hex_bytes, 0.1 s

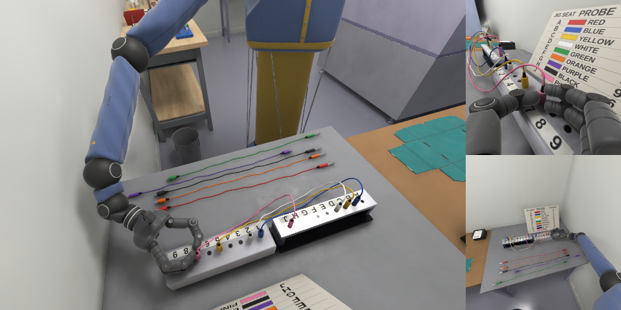R -126 571 179, 87 28 -41, -41 -4 -91, 6, tips 0 -17 159, 15 10 160, -15 13 161. Base. Camera 652, -4 73 68, 100 5 0

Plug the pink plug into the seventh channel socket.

80080080080C72E804FFF8008008008007EC7ED800800800800801803
